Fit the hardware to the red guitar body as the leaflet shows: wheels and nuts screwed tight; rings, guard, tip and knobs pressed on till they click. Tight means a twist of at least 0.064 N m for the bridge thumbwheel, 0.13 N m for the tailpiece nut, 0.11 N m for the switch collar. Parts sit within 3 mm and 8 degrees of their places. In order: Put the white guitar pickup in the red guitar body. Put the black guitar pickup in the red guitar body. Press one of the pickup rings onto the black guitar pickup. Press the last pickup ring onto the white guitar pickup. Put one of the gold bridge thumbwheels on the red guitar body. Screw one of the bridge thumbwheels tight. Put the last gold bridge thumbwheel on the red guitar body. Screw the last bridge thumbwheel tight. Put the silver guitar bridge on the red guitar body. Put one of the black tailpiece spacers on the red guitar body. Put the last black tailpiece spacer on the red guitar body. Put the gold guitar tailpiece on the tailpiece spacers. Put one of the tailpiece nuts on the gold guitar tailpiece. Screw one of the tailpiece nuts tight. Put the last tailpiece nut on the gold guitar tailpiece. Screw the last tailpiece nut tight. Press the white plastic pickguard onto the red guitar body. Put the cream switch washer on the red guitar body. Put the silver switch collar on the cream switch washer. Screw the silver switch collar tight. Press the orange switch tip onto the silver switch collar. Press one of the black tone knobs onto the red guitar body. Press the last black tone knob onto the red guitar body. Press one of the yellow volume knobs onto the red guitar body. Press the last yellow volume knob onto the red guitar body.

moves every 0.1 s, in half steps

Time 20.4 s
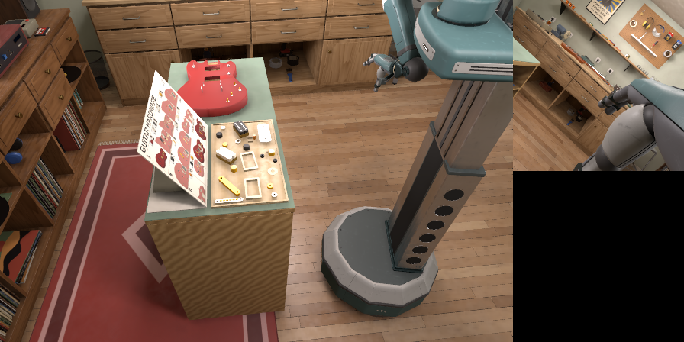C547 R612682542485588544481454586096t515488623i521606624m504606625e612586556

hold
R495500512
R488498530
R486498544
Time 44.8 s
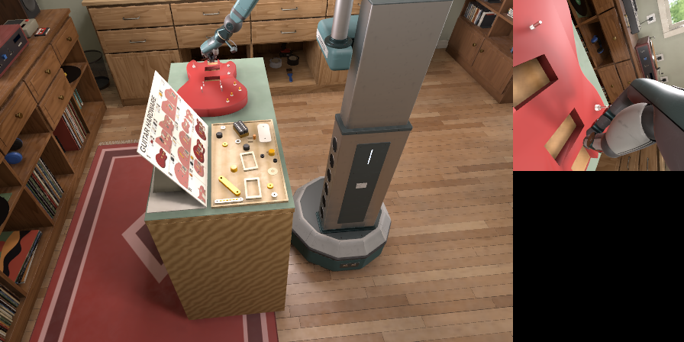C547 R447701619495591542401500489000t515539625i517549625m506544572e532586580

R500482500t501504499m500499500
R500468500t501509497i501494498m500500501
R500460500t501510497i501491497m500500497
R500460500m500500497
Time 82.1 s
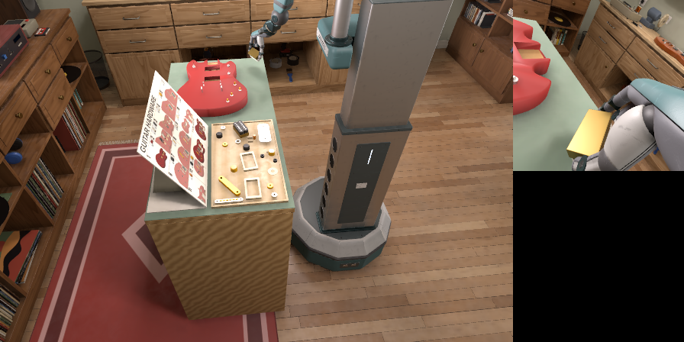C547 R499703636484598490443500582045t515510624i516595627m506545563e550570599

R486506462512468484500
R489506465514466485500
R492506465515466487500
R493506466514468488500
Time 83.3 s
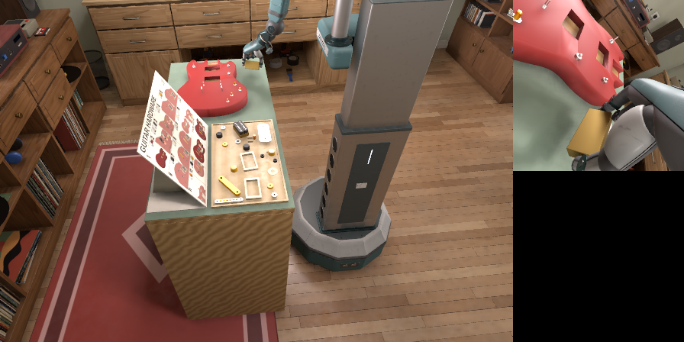C547 R496708619506597523403500526044t515511624i515596627m506545563e542571589

R496508469521468498500
R497508470521468498500t500513499i500493501
R497508470523470499500
R500510470523470499500
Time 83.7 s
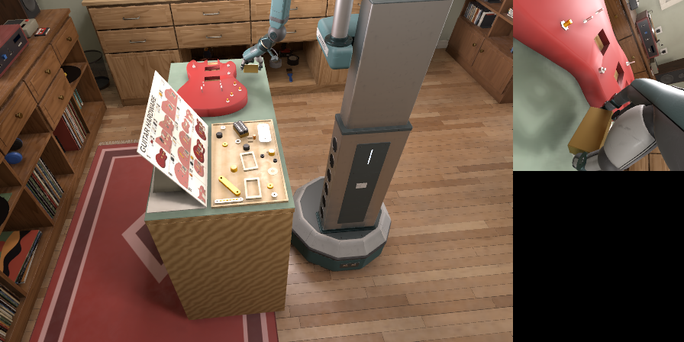C547 R495710613501592539400500503042t516514625i515597626m506545563e539574586

R500510470524470500500t500512499i501491502
R499510472526472502500
R500508473526472505500
R500508473527474506500
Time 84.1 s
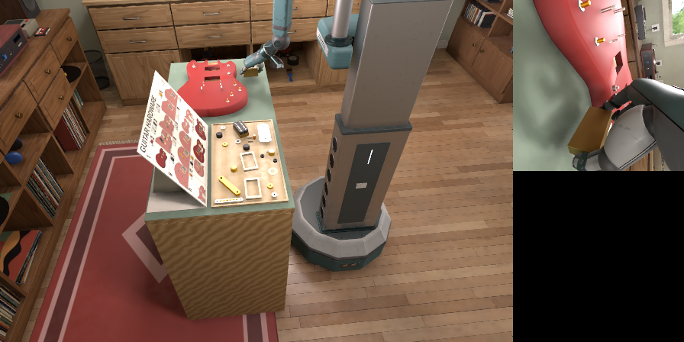C547 R494711608491584554401500483043t516513625i516597626m506545563e536578583

R502510474526476507500
R500510476524478506500
R501506484516486504500
hold
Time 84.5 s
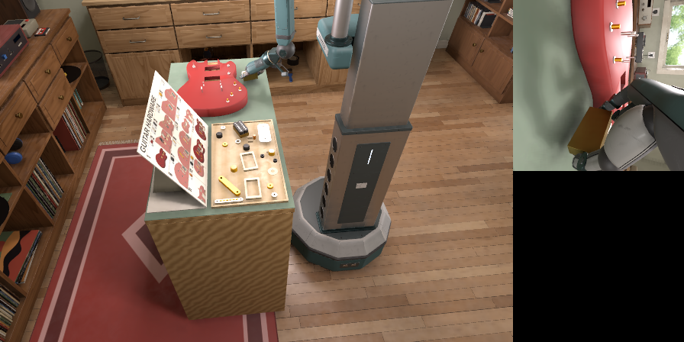C547 R494713604479574564405500469043t516513625i516597626m506545563e533583581

hold
hold
R500506500501500501500
R500514500
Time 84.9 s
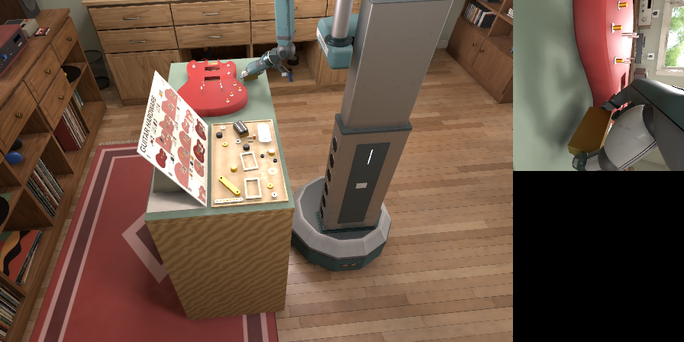C547 R494713604478573565405500468043t516513625i516597626m506545563e533584581

R500518500
R501516499
R501510499
hold
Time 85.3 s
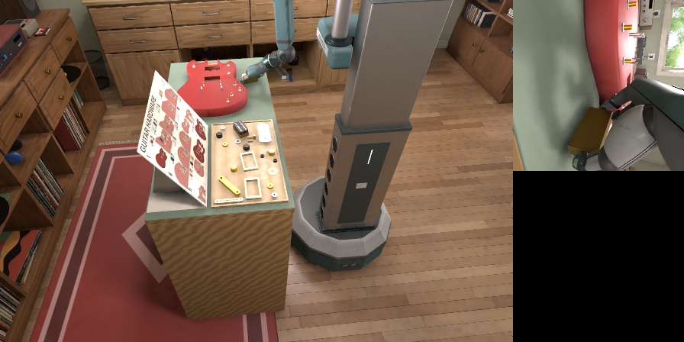C547 R494717604478573565405500468043t516513625i516597626m506545563e532587581

hold
hold
Rt500509499i500493501
R500498500497502500500t499507499i499495500
R499498501487508496500t499505499i499496500
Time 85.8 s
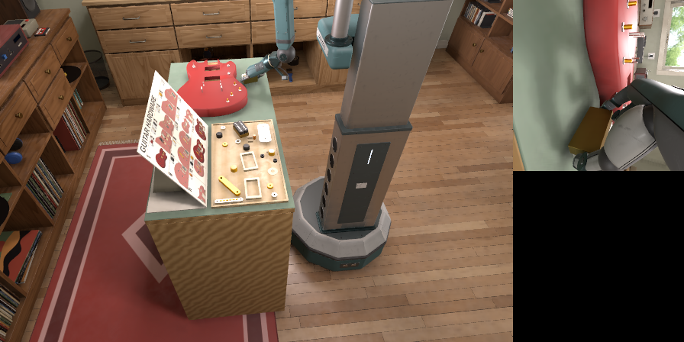C547 R494717604479574564405500469042t515514625i515596626m506545563e532587581

R499496501477516492500t500504499i500498500m500500501
R497494503471520493500t501503500i500499501m500500502
R497494503470522494500t501502500m500500503
R496496502472524495500i500498500m500499503
